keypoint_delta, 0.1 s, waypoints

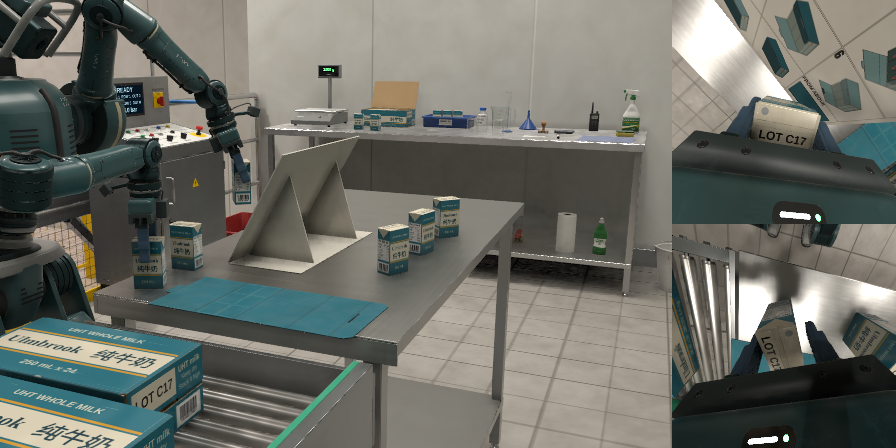R -392 398 1444, 0 100 -1, -3 1 100, 58. L -226 282 1734, 33 94 9, 24 0 -97, 63. Base. Camera 471, 0 23 97, 100 0 0

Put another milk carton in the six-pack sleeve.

R500506499500500500500499500 L499500501499500504502500495 B500501500
